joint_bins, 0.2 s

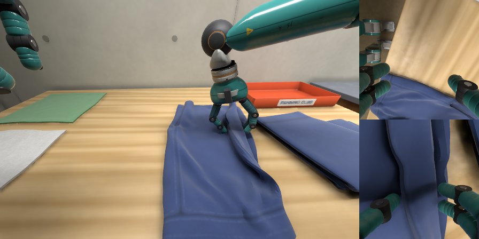R joints 73 55 -77 90 -100 94 -4, 439 -291 35, -19 -28 -94, -54 -77 34, 45, tips 0 -32 145, 12 30 147, -12 30 146. L joints 117 53 -93 113 112 -75 -98, 375 76 242, 0 0 -100, 100 5 0, 69, tips 0 44 146, 12 -43 147, -12 -42 146. Torso joints 486. Base. Head -20 32. Camera 193 -30 264, 80 -29 -53, -34 -94 0

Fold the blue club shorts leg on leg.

126 133 128 133 128 127 127 91 128 128 128 128 128 128 128 128 128 128 128 128 128 128 128 128 141 128 128 128 128 128 128 128 128 128 128 128 128 128 128 128
